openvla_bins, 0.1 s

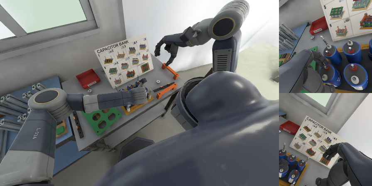R 110 -165 444, -21 49 85, -54 -78 32, 57, tips 15 11 124, 24 83 125, 6 83 125, -10 40 66, -21 39 59. L -85 47 617, 5 44 90, 88 40 -25, 57, tips 14 -10 124, 24 -83 126, 6 -83 126, -10 -40 63, -22 -39 58. Base. Head -33 57. Camera 627, 0 -54 -84

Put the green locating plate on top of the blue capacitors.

128 128 128 128 128 128 152 128 128 128 128 128 128 128 128 128 128 128 128 128 128 128 128 124 121 128 128 128 153 128 128 128 128 128 128 128 128 128 128 128 129 128 128 128 128 128 128 128 128
